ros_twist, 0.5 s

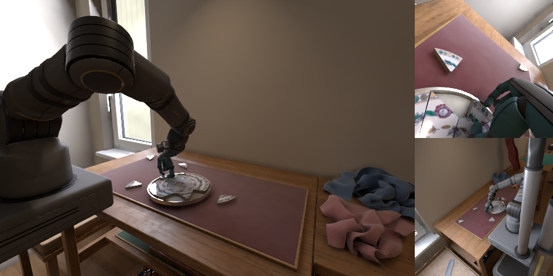R 375 -97 812, -5 -11 -99, 32 94 -12, 17, tips 14 18 91, 14 60 92, 5 37 53. Base. Camera -101 -534 1096, 85 49 -22, 50 -87 1

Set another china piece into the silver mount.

twist: {linear: {x: -0.003, y: 0.001, z: 0.024}, angular: {x: 0.00, y: 0.00, z: 0.00}}
gripper: {position: 0.022}
thumb: {thumb_x: -0.003, thumb_y: -0.004, thumb_z: 0.000}
index: {index_x: -0.001, index_y: 0.005, index_z: 0.000}
middle: {middle_x: 0.000, middle_y: -0.001, middle_z: 0.014}
cmd_vel: {linear: {x: 0.000, y: 0.000}, angular: {z: 0.000}}
